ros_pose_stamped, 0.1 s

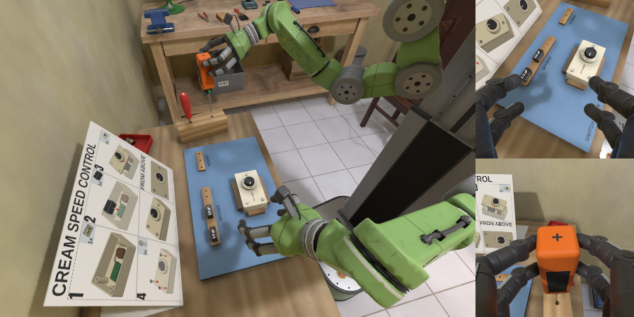R 518 -485 284, 91 -9 -41, -9 -100 2, 35, tips 19 -23 145, 18 28 147, -18 28 147, -18 -23 145. L 574 17 189, 18 -68 -71, -97 -25 0, 74, tips 18 45 146, 18 -45 146, -18 -45 146, -18 45 146. Base. Camera 709 200 655, -25 -59 -77, -91 41 -2
right_pose: {position: {x: 0.5178, y: -0.4854, z: 0.2844}, orientation: {x: 0.840, y: -0.035, z: 0.540, w: 0.032}}
right_gripper: {position: 0.0346}
right_thumb: {thumb_x: 0.0186, thumb_y: -0.0227, thumb_z: 0.1447}
right_index: {index_x: 0.0184, index_y: 0.0279, index_z: 0.1468}
right_middle: {middle_x: -0.0184, middle_y: 0.0279, middle_z: 0.1467}
right_ring: {ring_x: -0.0184, ring_y: -0.0227, ring_z: 0.1447}
left_pose: {position: {x: 0.5741, y: 0.0168, z: 0.1891}, orientation: {x: 0.731, y: -0.565, z: 0.303, w: 0.234}}
left_gripper: {position: 0.0741}
left_thumb: {thumb_x: 0.0184, thumb_y: 0.0452, thumb_z: 0.1463}
left_index: {index_x: 0.0184, index_y: -0.0448, index_z: 0.1462}
left_middle: {middle_x: -0.0184, middle_y: -0.0449, middle_z: 0.1462}
left_ring: {ring_x: -0.0184, ring_y: 0.0448, ring_z: 0.1462}
base: {forward: 0.0000, left: 0.0000, turn_left: 0.000}

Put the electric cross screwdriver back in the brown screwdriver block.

right_pose: {position: {x: 0.5173, y: -0.4865, z: 0.2739}, orientation: {x: 0.840, y: -0.035, z: 0.540, w: 0.032}}
right_gripper: {position: 0.0201}
right_thumb: {thumb_x: 0.0181, thumb_y: 0.0105, thumb_z: 0.1280}
right_index: {index_x: 0.0184, index_y: -0.0246, index_z: 0.1155}
right_middle: {middle_x: -0.0184, middle_y: -0.0238, middle_z: 0.1162}
right_ring: {ring_x: -0.0184, ring_y: 0.0233, ring_z: 0.1166}
left_pose: {position: {x: 0.5740, y: 0.0170, z: 0.1891}, orientation: {x: 0.731, y: -0.565, z: 0.303, w: 0.234}}
left_gripper: {position: 0.0744}
left_thumb: {thumb_x: 0.0185, thumb_y: 0.0455, thumb_z: 0.1464}
left_index: {index_x: 0.0184, index_y: -0.0451, index_z: 0.1462}
left_middle: {middle_x: -0.0184, middle_y: -0.0452, middle_z: 0.1462}
left_ring: {ring_x: -0.0184, ring_y: 0.0451, ring_z: 0.1462}
base: {forward: -0.0001, left: 0.0001, turn_left: 0.000}
